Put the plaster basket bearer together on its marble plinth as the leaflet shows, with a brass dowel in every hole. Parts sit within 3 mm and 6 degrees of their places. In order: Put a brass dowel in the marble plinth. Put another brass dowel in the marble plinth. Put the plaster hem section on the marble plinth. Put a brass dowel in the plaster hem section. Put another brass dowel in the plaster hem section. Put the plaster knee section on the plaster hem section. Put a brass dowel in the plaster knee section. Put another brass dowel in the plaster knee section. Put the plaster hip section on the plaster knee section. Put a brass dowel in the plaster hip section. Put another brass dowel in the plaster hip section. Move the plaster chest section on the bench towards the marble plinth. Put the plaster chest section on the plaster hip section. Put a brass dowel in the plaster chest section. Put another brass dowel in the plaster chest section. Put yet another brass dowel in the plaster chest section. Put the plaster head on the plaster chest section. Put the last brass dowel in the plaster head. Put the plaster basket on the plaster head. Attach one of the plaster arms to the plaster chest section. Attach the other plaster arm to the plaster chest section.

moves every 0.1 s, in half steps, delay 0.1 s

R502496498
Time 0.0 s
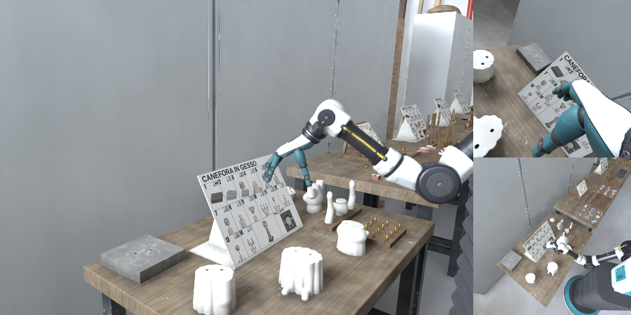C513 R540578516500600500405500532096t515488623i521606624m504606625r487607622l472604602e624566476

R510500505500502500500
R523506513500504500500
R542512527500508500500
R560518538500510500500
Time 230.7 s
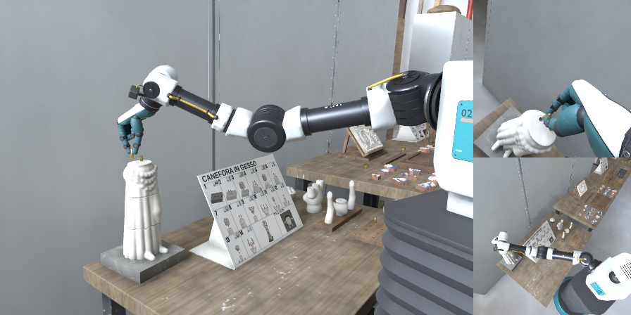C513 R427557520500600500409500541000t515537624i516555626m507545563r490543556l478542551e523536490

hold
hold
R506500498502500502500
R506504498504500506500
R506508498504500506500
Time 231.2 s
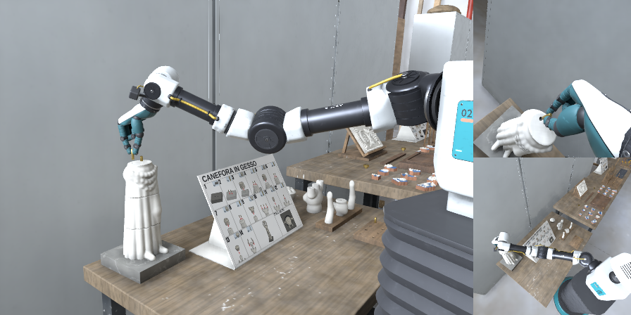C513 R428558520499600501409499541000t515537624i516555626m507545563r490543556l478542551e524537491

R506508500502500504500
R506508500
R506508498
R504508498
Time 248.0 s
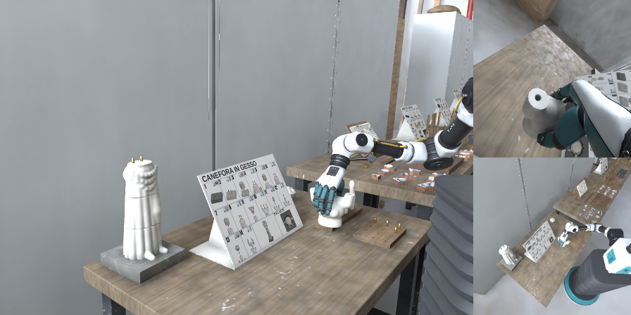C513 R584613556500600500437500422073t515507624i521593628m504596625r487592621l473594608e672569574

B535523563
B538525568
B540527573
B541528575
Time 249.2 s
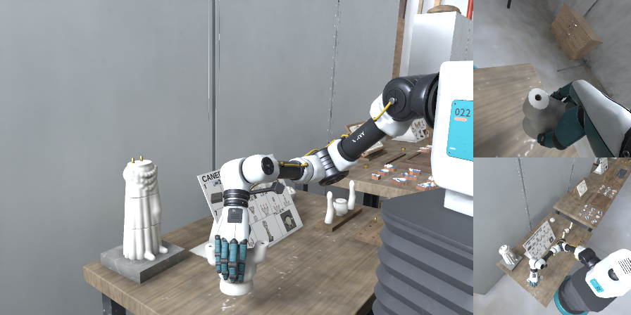C513 R505613456501600500491500400072t515507624i521592628m504595625r487592621l473594608e569568522

B506504511
hold
hold
hold
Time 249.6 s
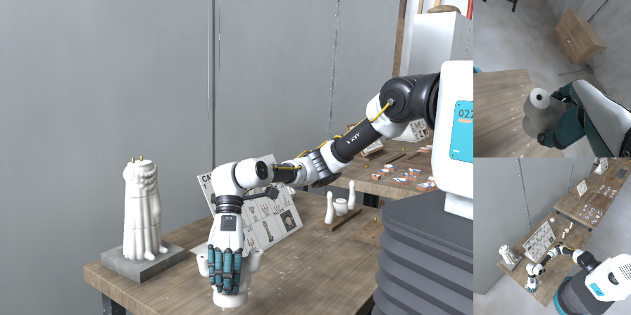C513 R501613444501600500497500400072t515507625i520593628m504596625r487593622l473594608e563568517

hold
hold
hold
hold
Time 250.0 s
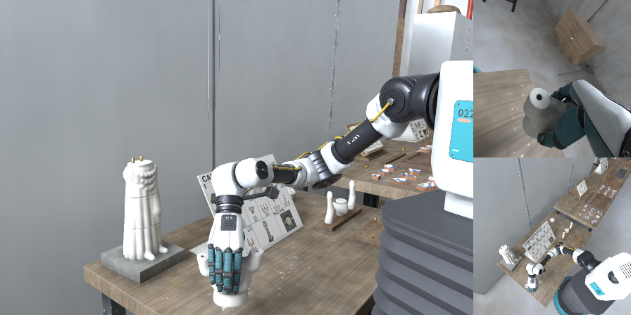C513 R502613445500600500497500400072t515507625i520593628m504596625r487593622l473594608e563569516

hold
R495500512502490500500
R486510527504478500500
R477516545504466498500
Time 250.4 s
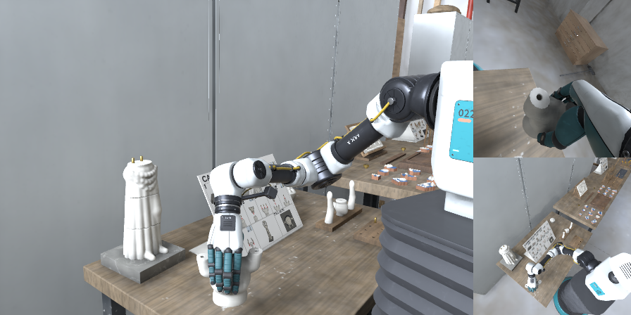C513 R501614446500600501499501400072t515507625i520593628m504596625r487593622l473594608e563569516

R474518559502458498500
R476516569500454500500
R479516577500452500500
R485512579498452500500
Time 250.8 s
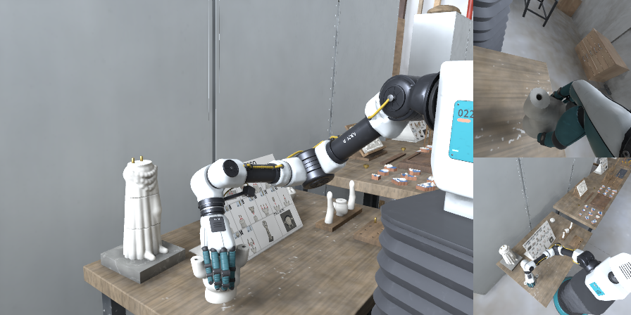C513 R496618457501600502527502404072t515507625i520593628m503596625r487593622l473594608e557568513

R487508575498454500500
R492508564498460502500
R495510546498470500500
R500520526500484500500
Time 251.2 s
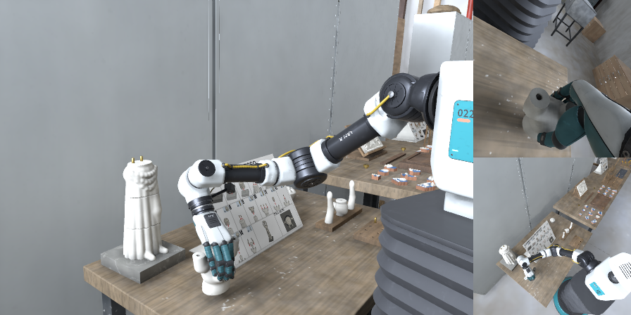C513 R492623474500600500558500419072t515507625i520593628m503596625r487593622l473594608e552566509

R501526510
R504520500500498500500
hold
hold
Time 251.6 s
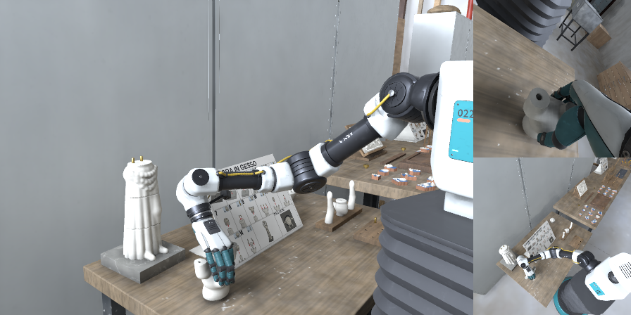C513 R492628476501600499562499422072t515507625i520593628m503596625r487593622l473594608e551569505

R502490500502500502500
R502492500
hold
R504494500496502500500
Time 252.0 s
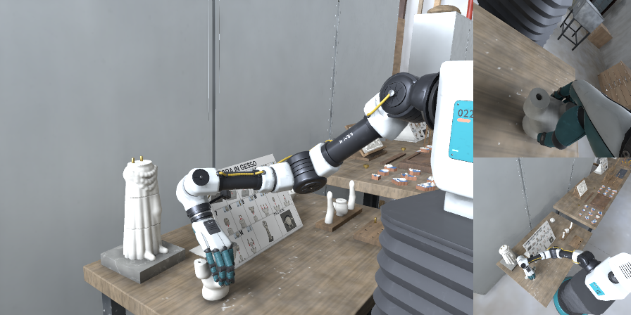C513 R492628476501600500562500422072t515507625i520593628m503596625r487593622l473594608e551569505

R506496504492502498500
R506500506492502498500
R504502502
R502504500
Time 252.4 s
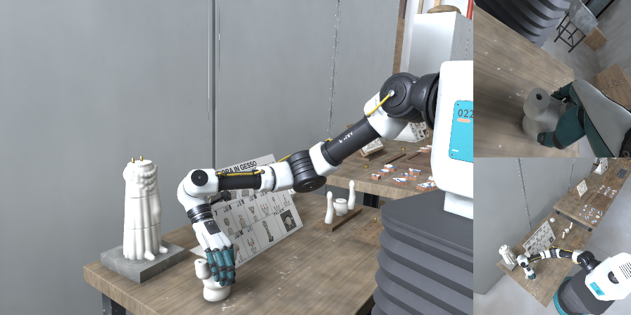C513 R493629477502600496561495421072t515507625i520593628m503596625r487593622l473594608e551568506

R502504498
R504504498500500500500
R504504498
R502492500
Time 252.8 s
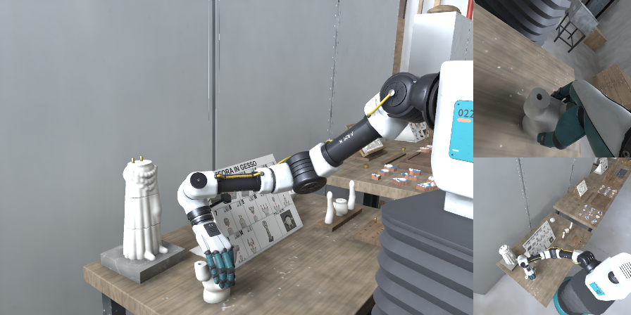C513 R492630477502600496561495421072t515507625i520593628m503596625r487593622l473594608e551569505

R502492498t499530496i501493501r502495500
R502494498
hold
hold
hold
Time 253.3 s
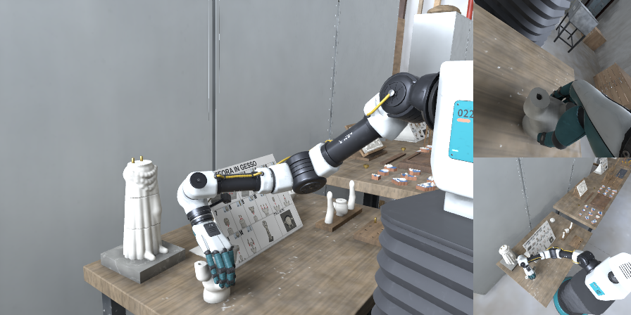C513 R492630477502600496561495421072t515507625i521593628m504596625r487593622l473594608e551569505

R504492498t498527497i499494501m500487500
R504494498t499512499i500497500m500494500r501498500
Rt500499500i500501500m500501500r500501500
R502492500t500497500i500502500m500502500r500503500l500502499
Rt500496500i500503500m500504500r500504500l500504498
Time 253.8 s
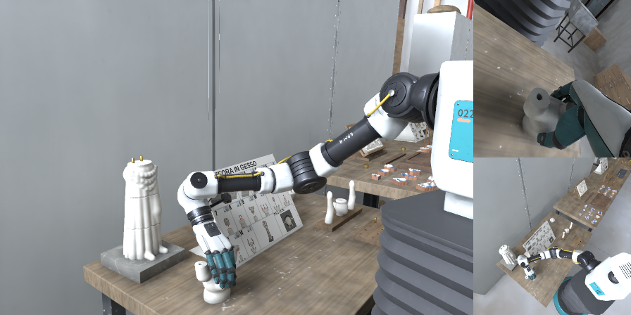C513 R493630477502600496561495421074t515507625i521593628m504597625r487594622l473594608e551569505

R502488500t500483499i500505499m500510500r500509500l500509496
R502470498t500482498i500508498m500508500l499509496
R502446500t500487498i500508498r500507500
R502424500i500506498r500504499
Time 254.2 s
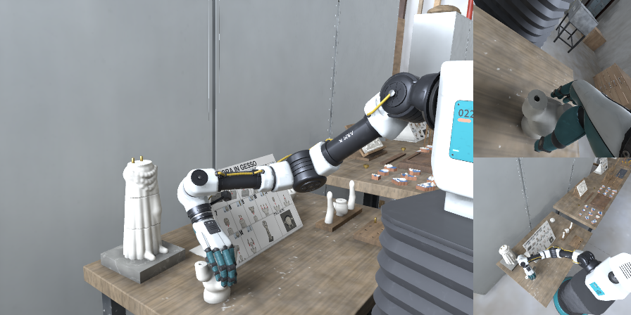C513 R493628477502600496561495421096t515491624i521599626m504606626r487602622l472602604e551567507

R502416498
R500428496500504500500
R496450492502508500500i500503499r500501500
R487474483504518500500l500502499
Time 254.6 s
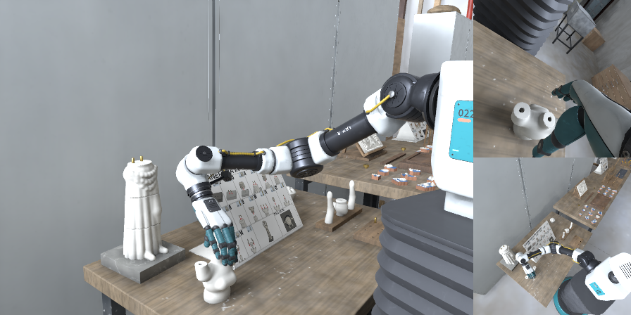C513 R492613477502600496561496421096t515487623i521603625m504606626r487606621l472603603e550559515

R478488471506530500500
R468496460510544501500
R463498454510552503500
R459496449508558502500
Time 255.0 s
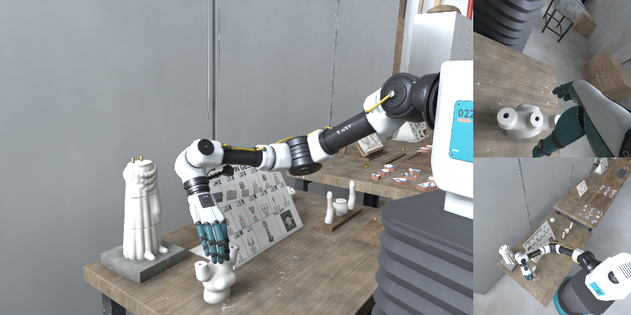C513 R488610472501600501543500410096t515487623i521606624m504606626r487607621l472604602e549559514

R457494451506560502500
R457490451506562500500
R459488453504560500500
R459484457504560502500
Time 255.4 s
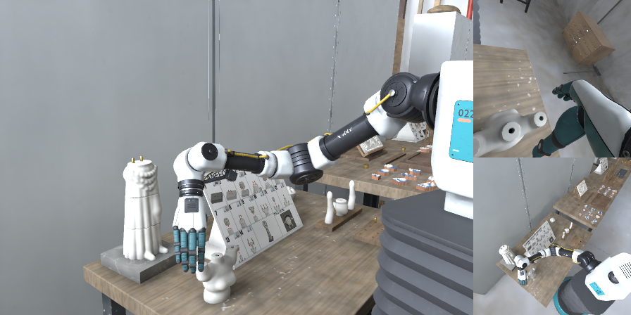C513 R479609462502600505503505400096t515487623i521606624m504606626r487607621l472605602e549564509

R462482464504560502500
R468478472506560502500
R473480480506560500500
R478482493506560500500
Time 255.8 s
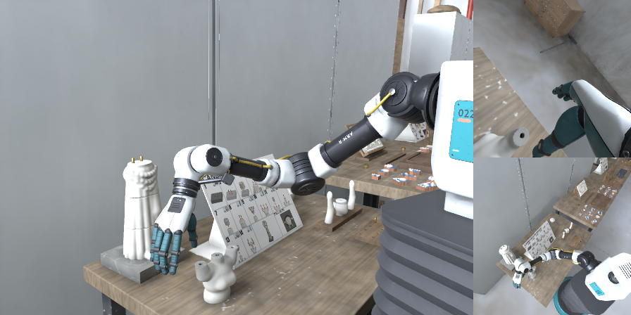C513 R471606455505600507461508408096t515487623i521606624m504606626r487607621l472605602e549570502

R484486503504560502500
R493488512504560504500
R499494520504560504500
R506496526504560504500
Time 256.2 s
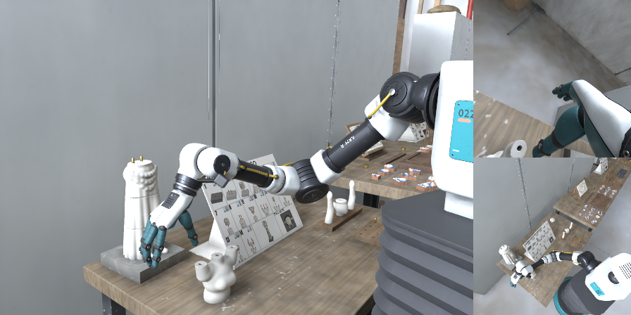C513 R467604455507599507426510434096t515487623i521606624m504606626r487607621l472605602e551573499

R514500529502560504500
R522504529502560504500
R528506532502560504500
R536508530502560504500
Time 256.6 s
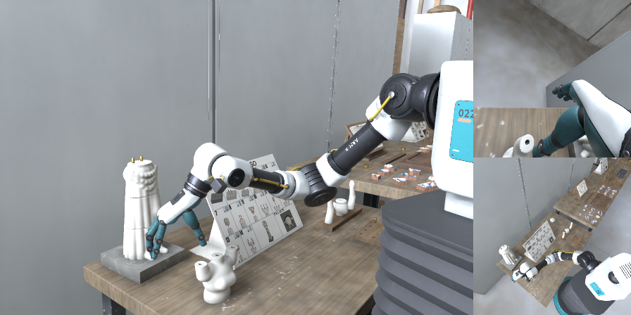C513 R468604460507600506406508466096t515487623i521606624m504606626r487607621l472605602e557577501

R542508529500560504500
R547506525500560504500
R549504525500560504500
R553504523500560504500
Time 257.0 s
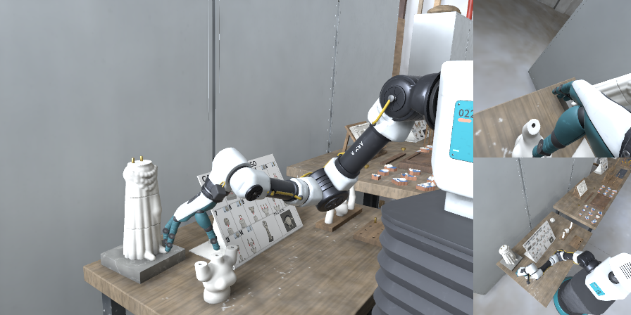C513 R477606467505600503401505514096t515487623i521606624m504606626r487607621l472605602e565580502

R553504523500558504500
R549502521500550504500
R539502516500540504500
R527510510500528504500
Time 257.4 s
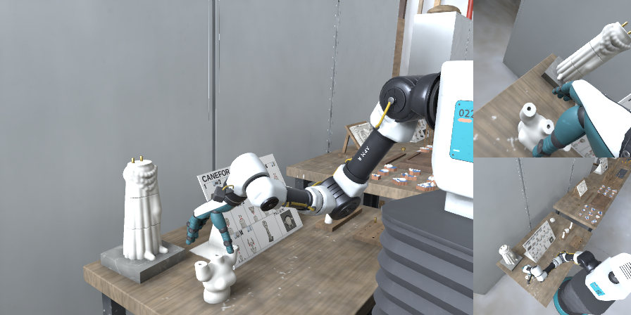C513 R486607472502600500413502548096t515487623i521606624m504606626r487607621l472605602e573585500

R516514503502516502500
R508510500502506500500
hold
hold
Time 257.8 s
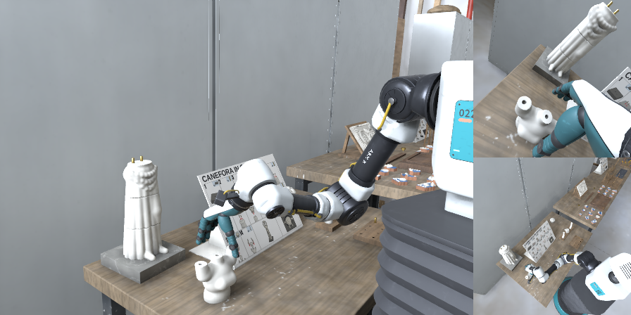C513 R491609474500600500422500563096t515487623i521606624m504606626r487607621l472605602e576587497

hold
R502516498500502500500
R502534498
R502548498
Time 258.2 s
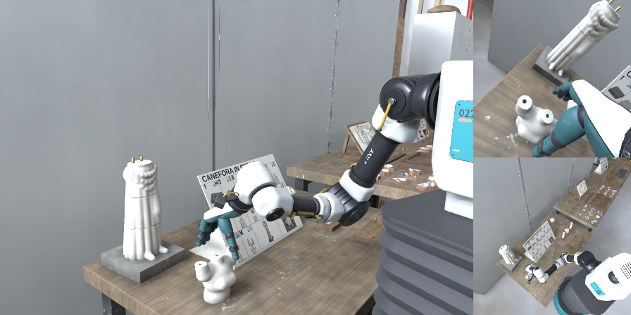C513 R491612474500600500423500564096t515487623i521606624m504606626r487607621l472605602e577588497

R502554498500500500500
R502560498
R502558498
R502550498500500500500
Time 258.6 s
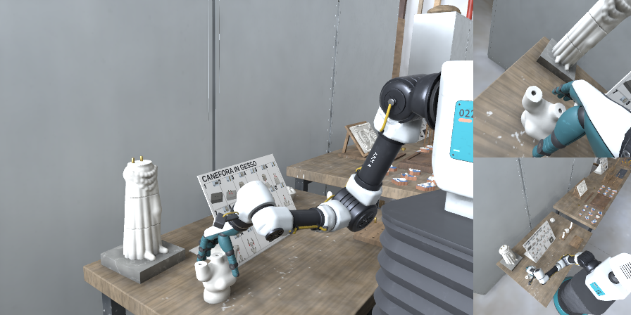C513 R491624474500600500423500564096t515487623i521606624m504606626r487607621l472605602e581590493

R502538498
R500520498
hold
R500498498
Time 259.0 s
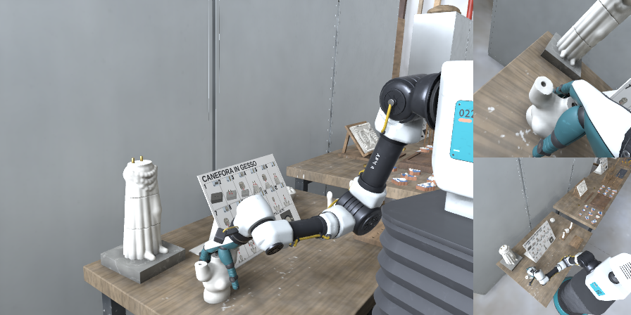C513 R491631474500600500423500564096t515487623i521606624m504606626r487607621l472605602e584592491

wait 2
Rt500510502i500495502m500495500r500495500l500496502
hold
Rt500509501r500495500
Rt500505500i500496500m500496500r500495500
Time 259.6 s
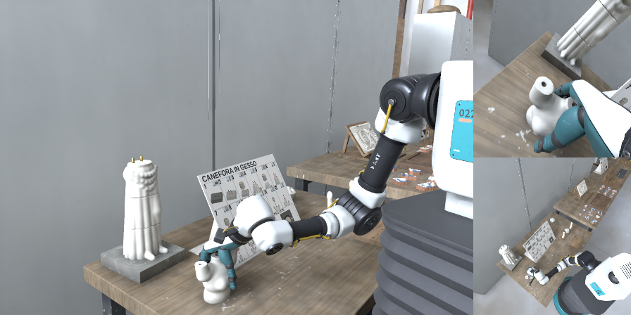C513 R491631474500600500423500564093t515494624i521602625m504603626r487603622l472601604e584592491

Rt500504500i500496500m500496500r500495500
Rt500505500m500496500r500495500l500504498
Rt500505500i500497500m500495500r500495500
Rt500505500i500496500m500495500r500495500
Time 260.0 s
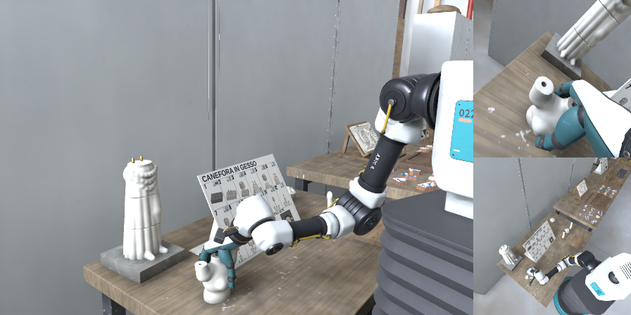C513 R491631474500600500423500564082t515501624i521597626m504598625r487596621l472603603e584592491

Rt500499500m500495500r500495500
Rt500499500i500497500m500495500r500495500
Ri500497500m500495500r500495500
Ri500497500m500495500r500495500
Ri500497500m500501500r500495500
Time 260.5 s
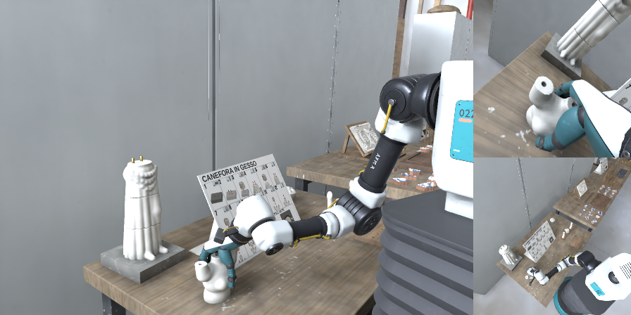C513 R491631474500600500423500564076t515501624i521591626m504591626r487588621l472605602e584592491

Ri500497500m500501500r500495500
Ri500497500r501500500
Ri500497500
Rt500512501i500497500m500497500r500499500
Rt501524500i500491500m500494500r500497500l500499501
Rt502533497i499485499m500491499r500495500
hold
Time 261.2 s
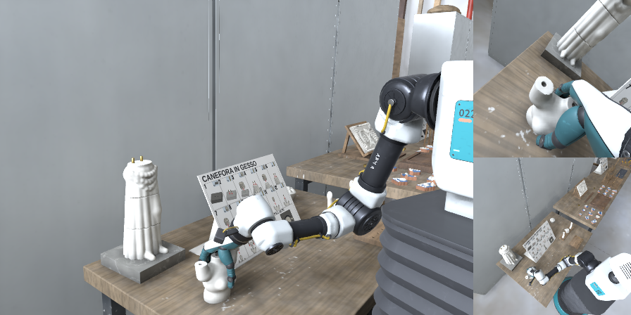C513 R491631474500600500423500564072t515503625i521589626m504591626r487587621l472604602e584592491

Rt502531497i499484499m501490499r500494500l500498501
Rl500498501
Rl500498501
Rl500498501
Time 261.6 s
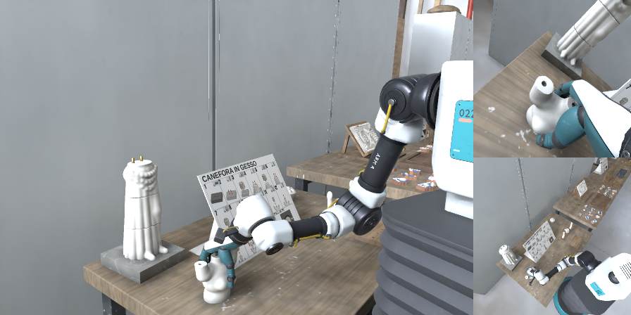C513 R491631474501600500423501564071t515504625i521588625m504591625r487587622l473599605e584591491

Rl500498501
hold
Rl500498501
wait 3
R500496500t501531497l500498501
hold
hold
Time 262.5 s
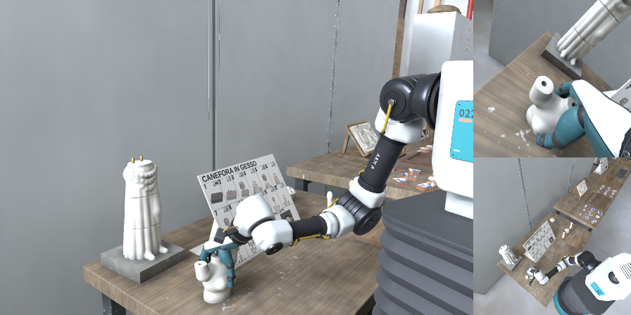C513 R491631474501600500423501564071t516504625i521588625m504590625r487587622l472594607e584591491

hold
R498474500l500498501
R494452500
R476428503502502500500
R462414506504506498500
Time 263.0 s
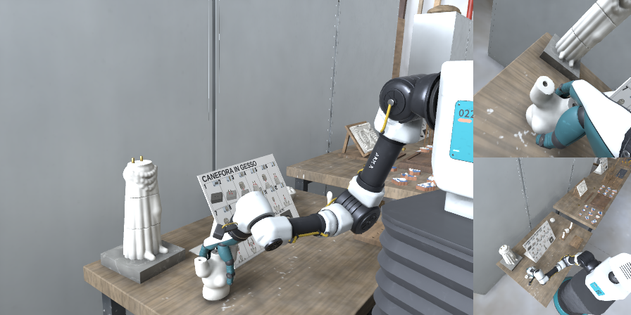C513 R490627474500600500423500564071t516504625i521588625m504590625r487587622l472592608e582591492

R443404511506508498500t500531497l500498501
R437404514506508498500
R435406518506508496500
R435404522506508496500
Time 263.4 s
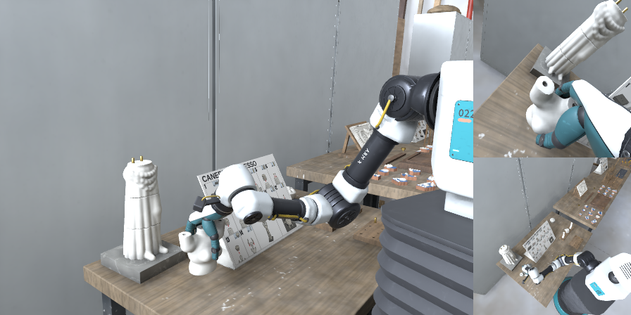C513 R480610477502600503426500568071t516504625i521588625m504590625r487587622l472590609e567586491

R437402522506508498500
R441400522
R444400525502504500500t499531496l500499500
R446398527502502500500
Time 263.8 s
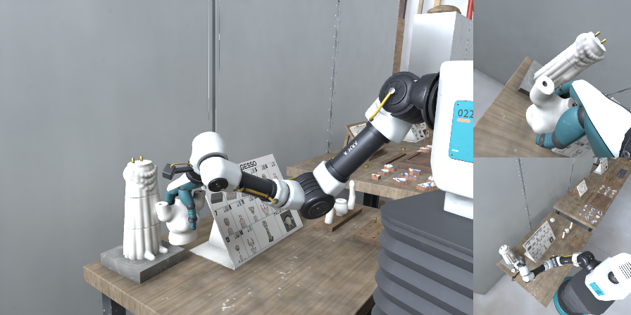C513 R466592481504600506430499571071t516504625i521588625m504590625r487587622l472590609e550578488

R452396525502502500500
R456392525502502500500r501494500l500498500
R460390526500504500500
R464392528
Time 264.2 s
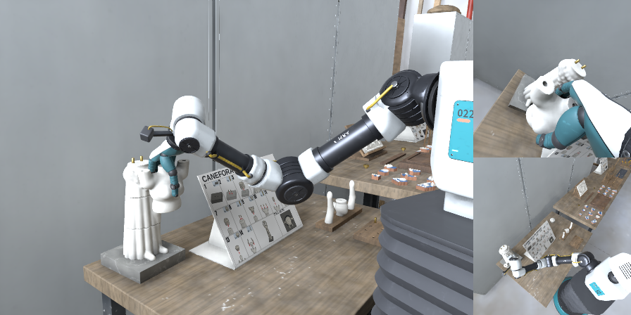C513 R455572487505600506431499572071t516504625i521588625m504591625r487587622l472588609e536567484

R466396534498500500500t498530497r501495500l500498500
R463400544498496500500
R456410557498492502500
R454424569498488502500l500502500
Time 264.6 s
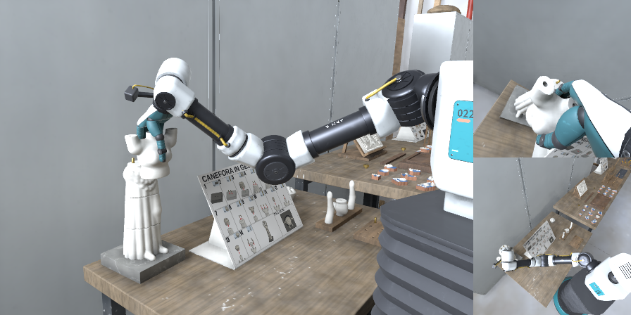C513 R447552494506600505431501573071t515504625i521588625m504591625r487587622l473585609e525552480

R453442581496484504500
R459460582496484508500
R467480574496486508500l500498500
R476498559498490508500
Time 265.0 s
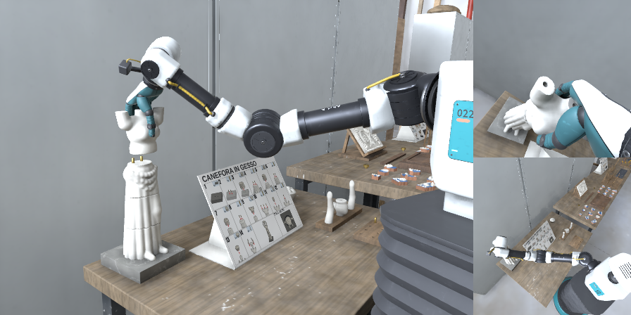C513 R437541510505600502424502565071t515504625i521588625m504591625r487587622l472587609e520536483

R488514531498494506500
R497524510t500531497l500501500
R504516500
R506502498502500502500
